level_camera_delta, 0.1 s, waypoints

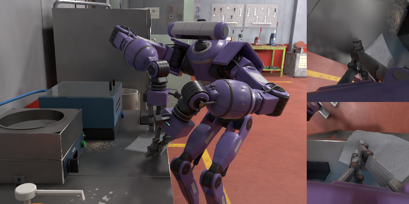R 24 406 1123, 0 100 0, -17 0 -99, 0. L 10 403 881, -47 85 23, -61 -50 61, 0. Camera 425, 0 25 97, 100 -1 0

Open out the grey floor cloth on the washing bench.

R497505500 L500505500500500500501
